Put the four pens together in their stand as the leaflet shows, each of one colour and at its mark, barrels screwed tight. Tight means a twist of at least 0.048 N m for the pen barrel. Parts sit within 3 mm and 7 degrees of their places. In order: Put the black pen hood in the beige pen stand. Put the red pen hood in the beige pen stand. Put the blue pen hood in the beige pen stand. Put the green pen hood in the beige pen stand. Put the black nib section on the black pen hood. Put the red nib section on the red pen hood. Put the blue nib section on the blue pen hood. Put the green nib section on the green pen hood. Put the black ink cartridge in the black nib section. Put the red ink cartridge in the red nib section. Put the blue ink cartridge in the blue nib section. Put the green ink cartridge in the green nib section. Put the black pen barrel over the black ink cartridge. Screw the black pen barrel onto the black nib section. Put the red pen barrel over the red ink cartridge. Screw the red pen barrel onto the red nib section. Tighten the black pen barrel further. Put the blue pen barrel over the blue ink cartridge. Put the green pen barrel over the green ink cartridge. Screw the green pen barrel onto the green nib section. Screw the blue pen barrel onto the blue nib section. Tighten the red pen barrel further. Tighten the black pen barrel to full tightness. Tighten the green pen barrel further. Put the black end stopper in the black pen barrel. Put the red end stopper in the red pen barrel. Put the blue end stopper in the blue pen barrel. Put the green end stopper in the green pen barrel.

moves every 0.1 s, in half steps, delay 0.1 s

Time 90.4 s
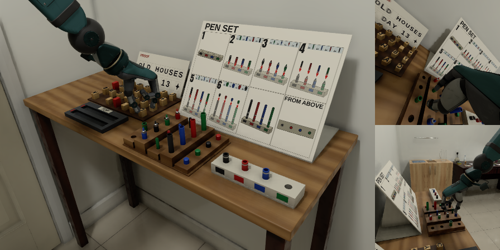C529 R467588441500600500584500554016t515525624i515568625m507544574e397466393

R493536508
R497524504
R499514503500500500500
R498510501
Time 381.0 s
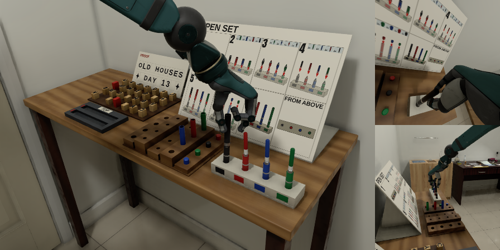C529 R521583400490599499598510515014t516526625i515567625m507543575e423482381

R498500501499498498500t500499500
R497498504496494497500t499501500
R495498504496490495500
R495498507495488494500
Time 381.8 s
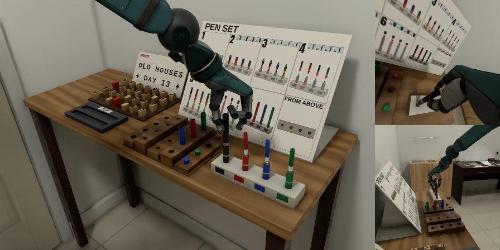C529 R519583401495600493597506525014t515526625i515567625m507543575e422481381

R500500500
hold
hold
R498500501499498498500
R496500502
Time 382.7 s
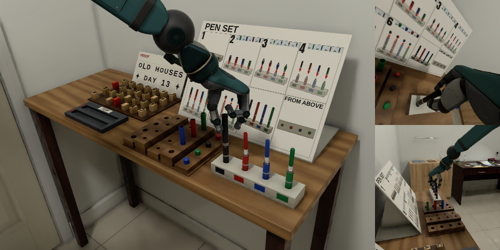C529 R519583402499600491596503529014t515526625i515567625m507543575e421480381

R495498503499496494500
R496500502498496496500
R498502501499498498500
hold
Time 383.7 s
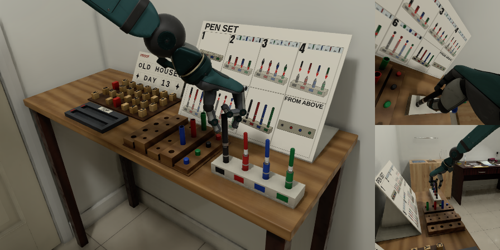C529 R517583402504599490595499532013t515527625i515566625m507543575e419478381

Ri500496500
Rt500499500i501496500
Rt500499500i501495500
Ri501495500
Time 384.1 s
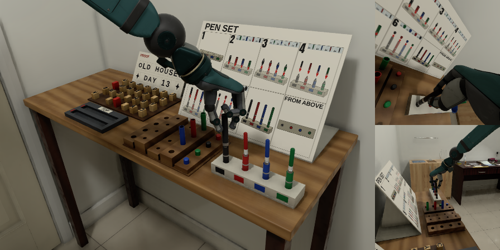C529 R517583402504599490595499532007t515531625i516561625m507543575e419478381

Ri500496500
Ri500495500
Ri500495500
Rt500504499i500498499
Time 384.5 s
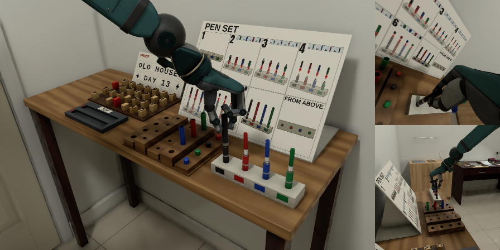C529 R517583402504599490595499532005t515529625i516556626m507543575e419478381

Rt501509498i501495498m500500498
Rt501513497i501492497m500500497
Rt501511497i502491497m500500497
Rt501511497i502490496m500500497
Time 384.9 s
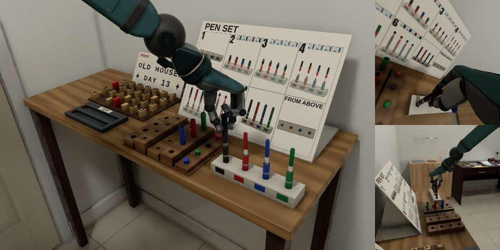C529 R517583402504599490595499532002t515532624i516555626m507543572e419478381

Ri502489496m500500497
R500498500502502499500m500500497
R499498498502504499500t501511497m500500497
R497498495504506500500i502489496m500500497
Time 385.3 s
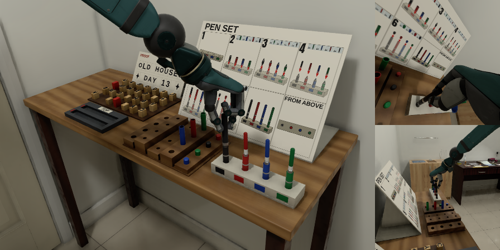C529 R517583402505599491595498531002t515532624i516555625m507544569e419478381

R498500492506510499500t501512497i502488496m500500497
R498500492508512498500m500500497
R498498492510512497500i501488495m500500497
R497498490508512498500m500501498
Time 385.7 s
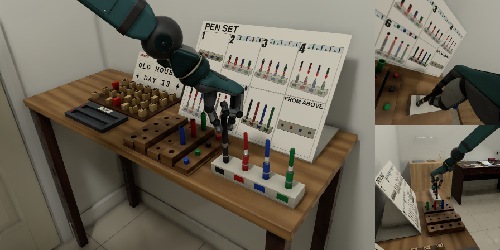C529 R517583401505600496597496524002t515532625i517555626m507544565e418478381

R499500489508512498500t502513496i502488495m500501498
R501500493506510499500
R500500496504506500500
Rt501509497i501492497
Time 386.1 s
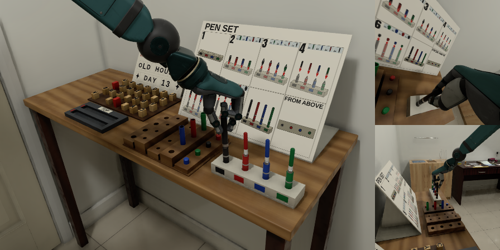C529 R517583399506600500599494516002t515533625i517555625m507545563e418477380

Rt501506498i500494498
Ri501494498m500500501
Rm500500502
hold
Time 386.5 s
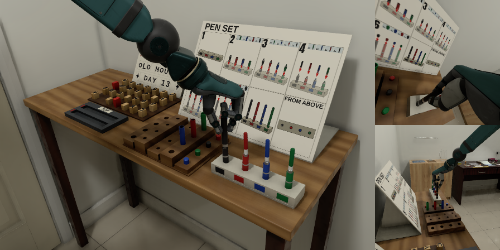C529 R517583399506600501599494516003t515532624i516555625m507545563e418477380

hold
Rt501505499i500495499
Rt500502500i500498500
Rt500499500i500501500
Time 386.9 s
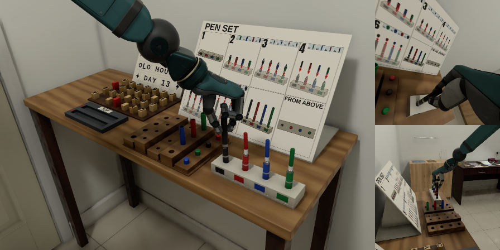C529 R517583399506600501599494516003t515532624i516556626m507545565e418477380

Rt500497500i500503500
Rt500495499i500505499
Rt500494499i499509499m500498503
Rt500499500m500499504
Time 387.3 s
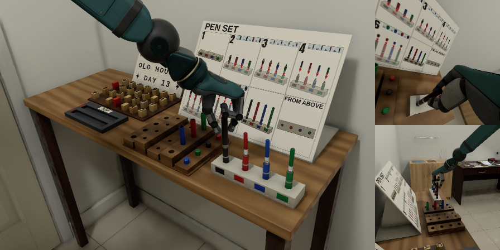C529 R517583399506600501599494516009t515528624i516559625m507545565e418477380

Ri499505500
Rm500500502
Rm499500502
Rt500501500
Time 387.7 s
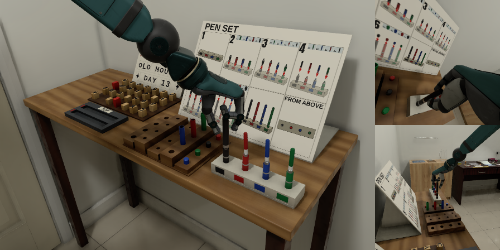C529 R517583399506600501599494516012t515527624i515566625m507543569e418477380

R500496500m500500502
R500492500m500500502
R500486500m500500502
R500482500m500500502
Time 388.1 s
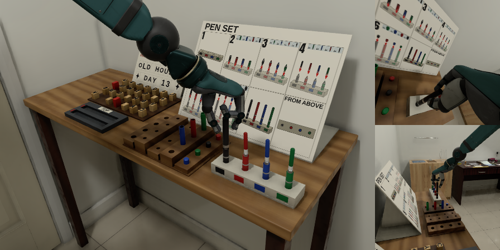C529 R517582399506600501599494516011t515528624i515566625m506543571e417477380

R500476500m500500502
R498472501m500500502
R498472501
R497476499
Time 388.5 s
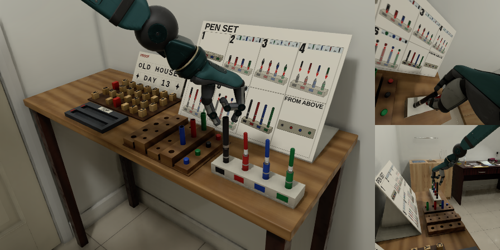C529 R517576399506600501599494516011t515528624i515566625m506543573e415474379

R500480500
R502486499
R502492499
hold
